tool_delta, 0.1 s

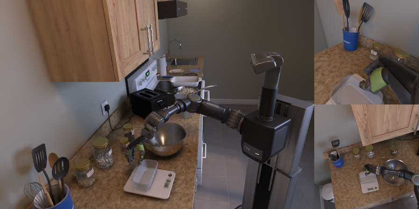R -149 623 754, 1 89 -45, -99 7 12, 26, tips 16 29 114, 24 70 114, 6 72 114, -11 72 111, -28 72 99. Camera 756, -3 41 91, 100 7 0

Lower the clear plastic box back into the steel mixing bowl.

R501503510500503504500t500500500i500502500m500500500r500500500l501500500
